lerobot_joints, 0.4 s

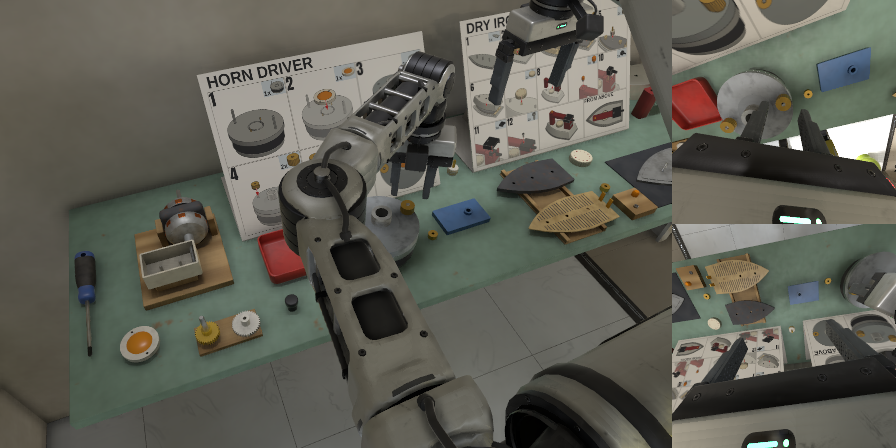R joints 96 37 -70 78 -90 114 -138, 506 -229 272, 0 0 -100, 0 100 0, 110. L joints 90 -2 -90 56 90 -90 -156, 515 -41 120, 0 0 -100, -56 -83 0, 42. Torso joints 378. Base. Camera 37 322 677, 61 -28 -74, -43 -90 -1
{"right_j1.pos": 95.7, "right_j2.pos": 37.4, "right_j3.pos": -69.8, "right_j4.pos": 78.2, "right_j5.pos": -90.3, "right_j6.pos": 114.0, "right_j7.pos": -138.4, "right_grip.pos": 100, "left_j1.pos": 89.7, "left_j2.pos": -1.9, "left_j3.pos": -90.1, "left_j4.pos": 56.3, "left_j5.pos": 89.8, "left_j6.pos": -90.1, "left_j7.pos": -156.2, "left_grip.pos": 38, "t1.pos": 378.1, "forward.pos": 0.0, "left.pos": 0.0, "turn_left.pos": 0.0}

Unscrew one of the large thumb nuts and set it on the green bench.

{"right_j1.pos": 95.6, "right_j2.pos": 37.4, "right_j3.pos": -69.9, "right_j4.pos": 78.3, "right_j5.pos": -90.3, "right_j6.pos": 114.0, "right_j7.pos": -138.4, "right_grip.pos": 100, "left_j1.pos": 87.4, "left_j2.pos": -1.4, "left_j3.pos": -90.9, "left_j4.pos": 56.8, "left_j5.pos": 88.2, "left_j6.pos": -88.0, "left_j7.pos": -162.0, "left_grip.pos": 33, "t1.pos": 378.1, "forward.pos": -0.1, "left.pos": 0.0, "turn_left.pos": 0.0}
